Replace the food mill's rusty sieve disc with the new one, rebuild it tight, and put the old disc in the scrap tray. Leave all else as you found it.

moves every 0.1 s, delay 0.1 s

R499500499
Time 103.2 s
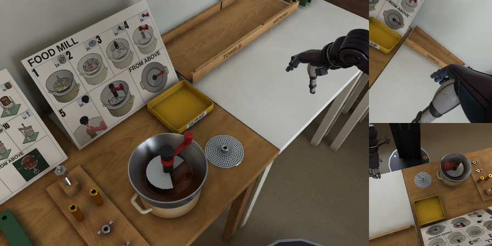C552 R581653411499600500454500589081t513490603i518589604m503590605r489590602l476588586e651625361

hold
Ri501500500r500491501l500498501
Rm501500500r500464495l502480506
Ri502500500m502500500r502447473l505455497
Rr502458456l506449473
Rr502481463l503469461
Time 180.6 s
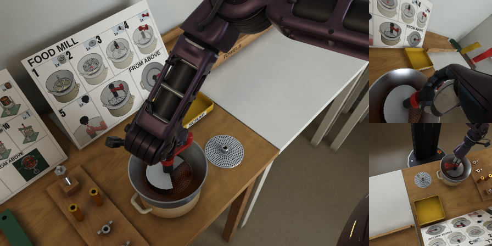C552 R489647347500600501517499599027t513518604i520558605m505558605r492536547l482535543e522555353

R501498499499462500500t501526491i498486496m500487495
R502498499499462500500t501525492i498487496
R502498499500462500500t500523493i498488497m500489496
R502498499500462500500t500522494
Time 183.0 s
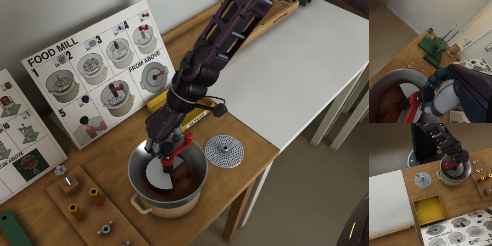C552 R488646346501600498425499434028t512518604i520558606m505559606r492536547l482535543e545552374

R500499499500463500500t504530489m500484494
R500499499500462500500
R500499499500462500500t504529490m499485494
R500500499501462500500t503528490i498485495e497534495
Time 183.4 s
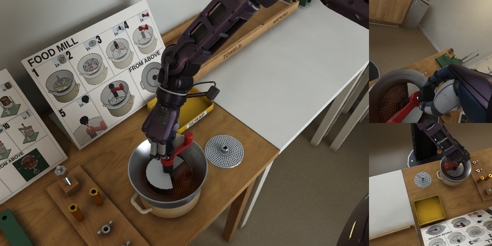C552 R488646346501600499460499408027t512519604i521558606m506559606r492536547l482535543e541555372

R500500499501462500500t503526492i498486496m499486495
R502500501501463500500t503524493i498488497m499488496
R500499499500463500500t503522494i497488497
R499499498500467500500t503520495i498489497m499488496
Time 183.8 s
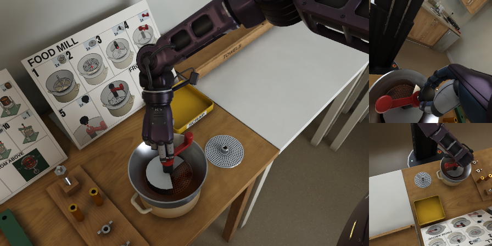C552 R489646346501600499511499401028t512519604i521558606m506559606r492536547l482535543e537565368

R499499498500480500500t503519495i498489497m499489496
hold
Rt502521494
Rt502525492i498486496m500487495
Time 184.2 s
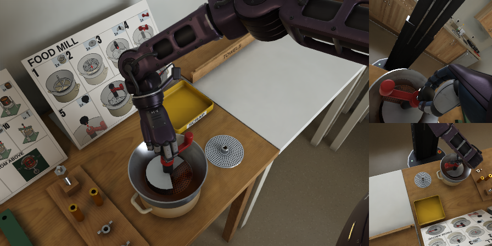C552 R489646345501600499540499409028t513518605i520558606m505559606r492536547l482535543e532567362

R500499499t503529490i498484495m500485494
R500497499t503530489
R500494499
R500492499t502529490
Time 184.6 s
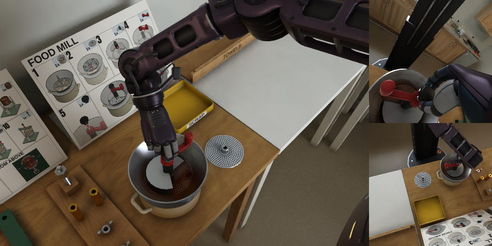C552 R489646346501600499540499408027t513518604i520558606m505559605r492536547l482535543e532566363

R500491499t502527491
R500484498t502525492i498486496m500487495
R501476498t502523493i498487496m500488495
R501478497t502522494i498488497m500489496
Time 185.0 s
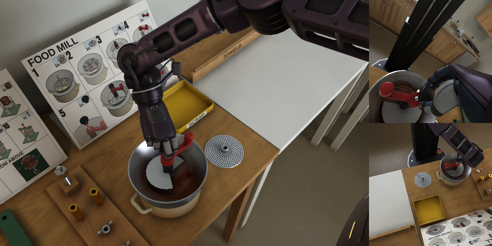C552 R489642346501600500540499408028t512518605i520558606m505559605r492536547l482535543e532564364

Rt502521494
R500497498500499499500i499489497
Rt501521494
Rt502522494i498488497
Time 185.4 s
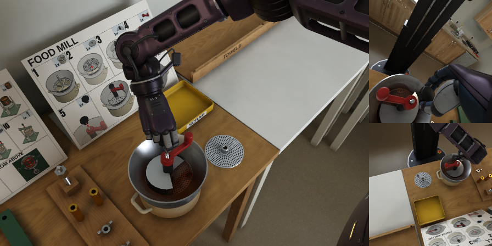C552 R489636346501600500541499409028t512518605i520558606m505559605r492536547l482535543e533560365

R503500500500502500500t502526492i498486496m500487495
R511500504500509500500t502527491
R518501508501515500500
R522501510500519500500t503526492
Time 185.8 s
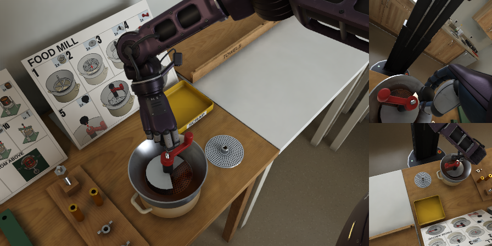C552 R491637347502600500534499406028t512518604i521558606m506559605r492536547l482535543e538559369

R523501510500519500500
R522500510500519500500
R522501509500519500500t503524493i497488496m499488496e535497518
R522501509500519500500e538500517
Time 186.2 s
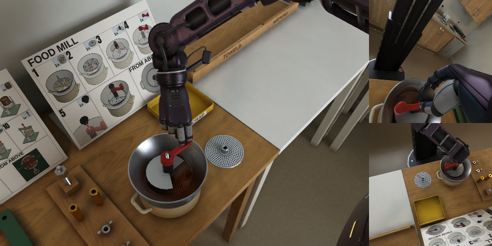C552 R499637351501600500512499401028t512518605i521558605m506558605r492536547l482535543e547557375

R523501509500519500500t503523494m499489496e537498514
R523500510500519500500t503523493e536495512
R523500510500518500500t503525493m500488496e536498510
R523502510500519500500t503526491i499487496m500487495e539502509
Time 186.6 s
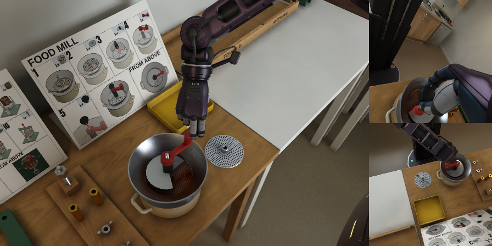C552 R507638356501600499485499401028t512518605i519558605m505558605r492536547l482535543e562556381

R522500510500519500500t503530489i499485495m500486494e540502507
R522500510500519500500e539502505
R522500510500519500500i498484495m500485494e538501503
R522500510500518500500t503529490i497485495e536500501
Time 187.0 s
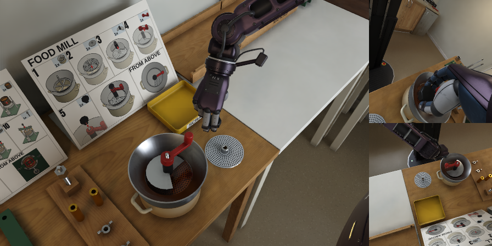C552 R517638361501600499457499410027t512518604i521558605m505558605r492536547l482535543e581556384

R522504510500519500500t503527491i497486496m499487495e536503499
R522512511500519500500t503525492i498487496e535510497
R523519511500520500500t502524493i498488497m499488496e531512496
R523522511501521499500t502523493m500489496e529511495
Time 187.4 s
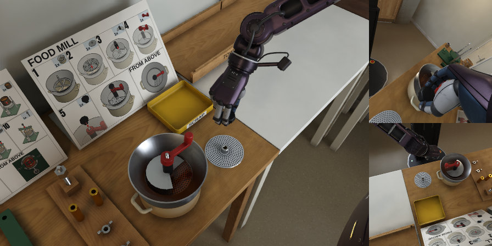C552 R524640365500600499438499422028t512518605i520558605m505558605r492536547l482535543e591558384

R522522511501521499500t502522494e528511494
R522522511500521500500i499488497e524509494
R523522510500521500500e521507494
R523522510501521500500t502522494
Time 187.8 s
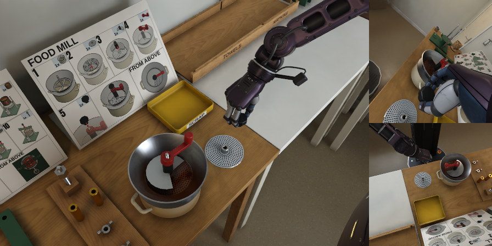C552 R535650371501600498416500446028t512518605i520558605m505558605r492536547l482535543e603563382

R522522511501521500500
R521523512501521500500t502526492i498487496m500488495
R521523512500521500500t503527491i498486496m500487495
R522523512500521500500
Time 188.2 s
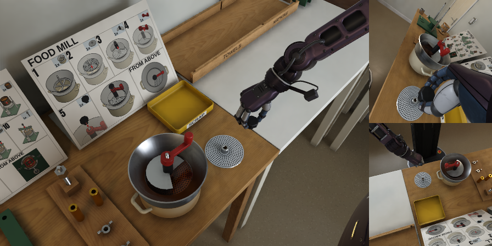C552 R543660377500600499404500472028t512518605i520558605m506558605r492536547l482535543e609566379

R520523510500521500500t503528491
R516525507501521500500t503527491
R511527504501521500500
R509528503501521500500t503525492i497487496m499488496
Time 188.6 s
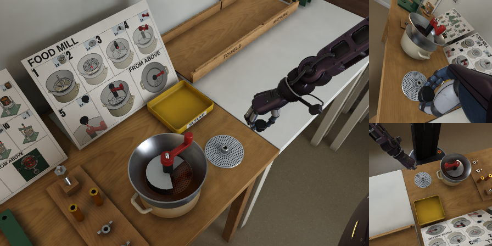C552 R551670381500600499400500501028t512518605i521558605m506558605r492536547l482535543e612572377

R509528503500521500500
R509528503500521500500t503524493i498488496m499489496
R508527503501519500500t503523493
R504523501501511500500
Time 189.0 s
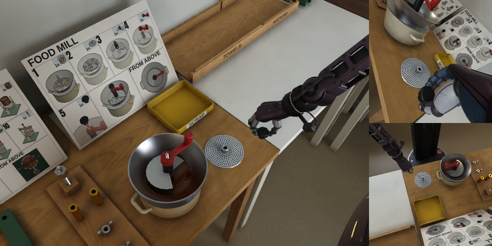C552 R555681383500600498404500530028t512518605i520558605m505558605r492536547l482535543e611580374

R500518500t502525493m500488496
R499516500t503528491i498486496m500487495
R500514500
R500508499t503527491m499487495
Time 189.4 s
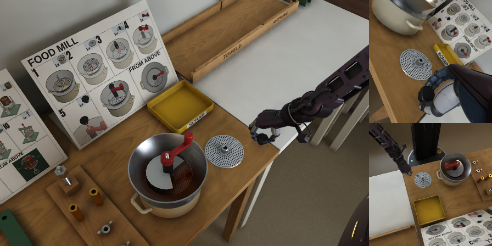C552 R556689383499600499407500536028t512518605i520558605m506558605r492536547l482535543e609587372

Rt502526492
hold
hold
Rt503525492i498487496m500488495
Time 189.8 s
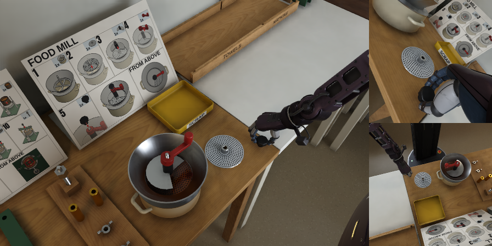C552 R556690383499600499407500536028t512518605i520558605m505558605r492536547l482535543e609587372

hold
R498499499
hold
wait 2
R499502499
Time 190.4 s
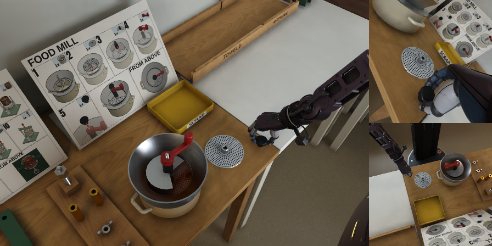C552 R556690383499600499406500535028t512518605i521558605m506558605r492536547l482535543e609587372

R499504499
R499505499
R499504499
R499503499
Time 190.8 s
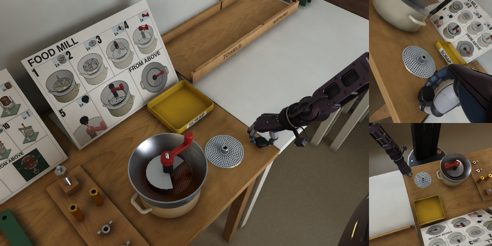C552 R555692383499600499406500535028t512518605i521558605m506558605r492536547l482535543e609589371

R499503498e496501501
R499502498e496501501
R499502499
hold
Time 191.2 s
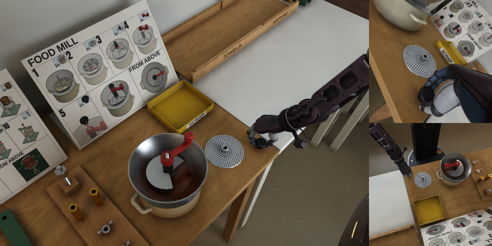C552 R555693383499600499407500536028t512518605i521558605m506558605r492536547l482535543e607590371

hold
hold
R499501499t503526492m499488496
hold
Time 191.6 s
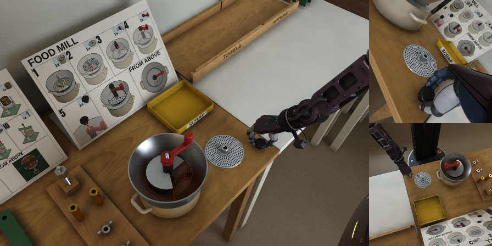C552 R555693383499600499407500535028t512518605i521558605m506558605r492536547l482535543e607590371

hold
R499502499
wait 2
R499501499t502520495i498490498m500491497
R499501498t501507499i499497499m500497499
Rt500499500i500501500m500501500
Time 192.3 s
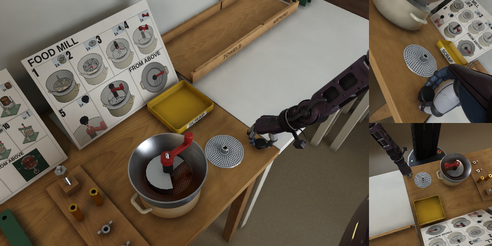C552 R555693383499600499407500535029t512517605i520558605m505559605r492536547l482535543e607590371

Rt500497500i500503500m500503500
Rt500496500i500504500m500504500
hold
R499499499i500501500m500501500r500500501l500500501
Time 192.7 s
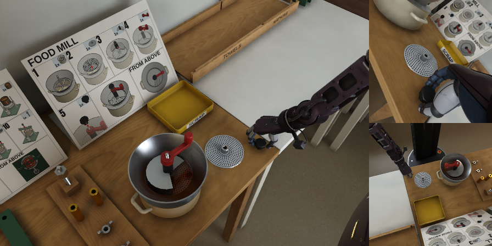C552 R555694383499600499406500535036t512514605i520562605m505562605r492536547l482535543e607590371

Rt500495500i500506500m500506500l500500502
Rt500494500i500508500m500508500r500499505l500499502
Rr500499504l501498505
Rt500498500m500503500
Rr500500502l500500503
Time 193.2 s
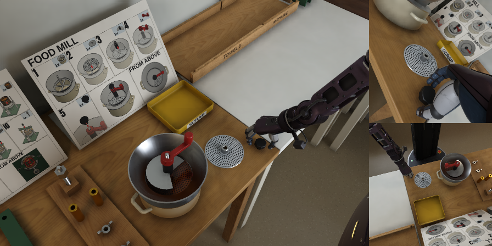C552 R555694383499600499406500535049t512508605i521570605m505570605r492535551l482533546e607590371

Rl500500502
Ri499500500r500500502
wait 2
R499488499r500500501
R498476500
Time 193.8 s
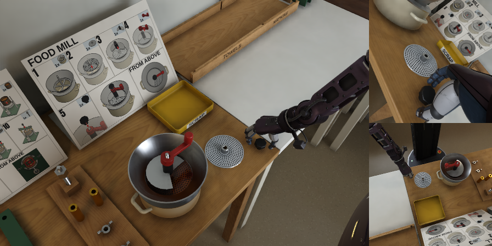C552 R555694383499600499406500535050t512508605i520570605m505571605r492534554l482533550e607590371

R498469500r500499501
R499471498
R499481498
hold
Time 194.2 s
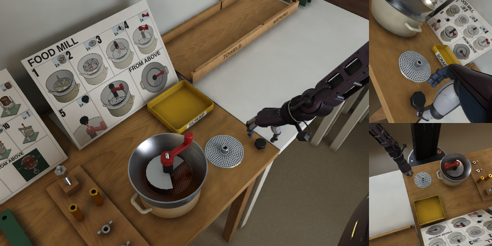C552 R555683383499600500407500535050t512508605i520570605m505571605r492534555l482533550e610580375

R499498499
hold
hold
R494487497500503500500
R488474495500505500500
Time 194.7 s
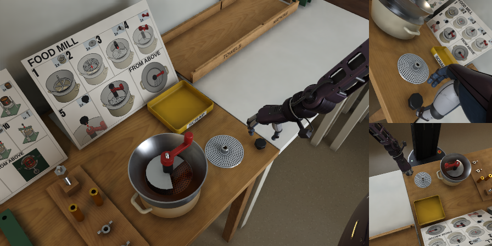C552 R555682383499600499406500535050t512508605i520570605m505571605r492534555l482533550e610580375

R485466493500506500500
R486466492500506499500
R487466492500506499500
R486467492500507500500
